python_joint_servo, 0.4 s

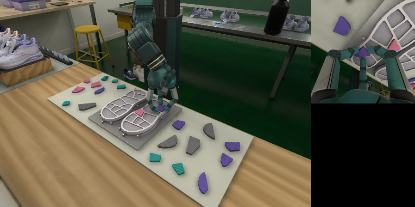R joints -23 31 66 36 -79 114, 511 257 878, 0 0 -100, -3 -100 0, 30, tips 0 -23 153, 20 11 153, -21 12 153. Torso joints 756. Base. Camera 1033 469 1300, -74 -33 -59, -40 92 -1
arm.servo_j([-0.409, 0.532, 1.153, 0.634, -1.385, 1.989])
arm.gripper.move(0.030)
arm.move_thumb(0.000, -0.023, 0.153)
arm.move_index(0.020, 0.011, 0.153)
arm.move_middle(-0.021, 0.012, 0.153)
torso.move(0.756)
base.move(0.000, 0.000, 0.000)

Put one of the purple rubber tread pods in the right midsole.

arm.servo_j([-0.410, 0.532, 1.166, 0.633, -1.395, 1.997])
arm.gripper.move(0.036)
arm.move_thumb(0.000, -0.024, 0.153)
arm.move_index(0.021, 0.012, 0.153)
arm.move_middle(-0.026, 0.015, 0.154)
